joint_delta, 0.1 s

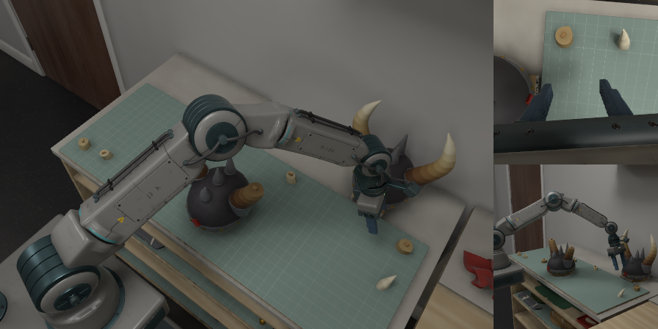R joints 16 57 -29 69 16 45 40, 629 -403 134, 8 -31 -95, -98 -18 -2, 64. Torso joints 559. Base. Camera 9 -441 1042, 49 34 -80, 59 -80 2

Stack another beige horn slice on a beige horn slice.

R530574500413493477489500 B500500500
